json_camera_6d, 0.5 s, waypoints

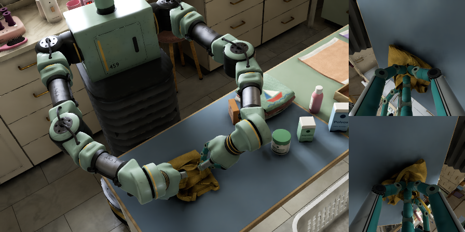R -1 188 1002, 26 14 96, 19 -98 10, 0, tips 0 -10 144, 7 4 143, -4 5 142. L 92 144 1034, -44 43 78, 86 46 23, 3, tips 0 10 144, 8 -4 144, -8 -5 144. Base. Camera 1704, -12 -71 -70
{"right": {"position": [-0.001, 0.188, 1.002], "rotation": [-0.949, -0.152, 0.277, 0.185, -0.978, 0.097], "gripper": 0.000, "thumb": [0.000, -0.010, 0.144], "index": [0.007, 0.004, 0.143], "middle": [-0.004, 0.005, 0.142]}, "left": {"position": [0.092, 0.144, 1.034], "rotation": [0.265, -0.773, 0.577, 0.856, 0.464, 0.228], "gripper": 0.003, "thumb": [0.000, 0.010, 0.144], "index": [0.008, -0.004, 0.144], "middle": [-0.008, -0.005, 0.144]}, "base": [0.000, 0.000, 0.000]}

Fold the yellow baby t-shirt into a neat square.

{"right": {"position": [0.002, 0.196, 1.004], "rotation": [-0.949, -0.151, 0.278, 0.185, -0.978, 0.099], "gripper": 0.005, "thumb": [0.000, 0.006, 0.135], "index": [-0.010, -0.006, 0.130], "middle": [0.011, -0.007, 0.130]}, "left": {"position": [0.096, 0.154, 1.035], "rotation": [0.267, -0.771, 0.578, 0.857, 0.464, 0.224], "gripper": 0.006, "thumb": [0.000, -0.006, 0.135], "index": [-0.012, 0.007, 0.129], "middle": [0.012, 0.006, 0.129]}, "base": [0.000, 0.000, 0.000]}
